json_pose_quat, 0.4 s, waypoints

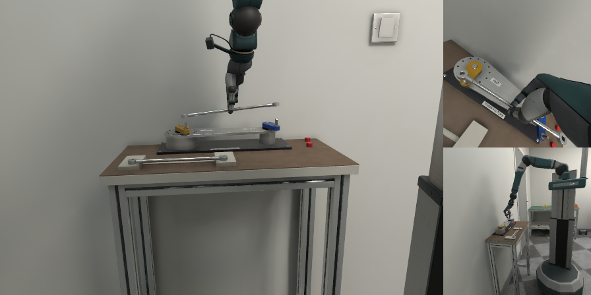R 321 -479 973, 3 27 -96, 24 -94 -26, 0, tips 16 38 124, 16 55 126, 6 45 63. Base. Camera 154 378 1083, 22 -94 -25, -98 -22 -2
{"arm": {"position": [0.321, -0.479, 0.973], "rotation": [0.134, -0.983, -0.118, -0.032], "gripper": 0.000, "thumb": [0.016, 0.038, 0.124], "index": [0.016, 0.055, 0.126], "middle": [0.006, 0.045, 0.063]}, "base": [0.000, 0.000, 0.000]}

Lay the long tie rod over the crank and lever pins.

{"arm": {"position": [0.321, -0.480, 0.963], "rotation": [0.133, -0.984, -0.117, -0.032], "thumb": [0.016, 0.047, 0.121], "index": [0.018, 0.046, 0.122]}}
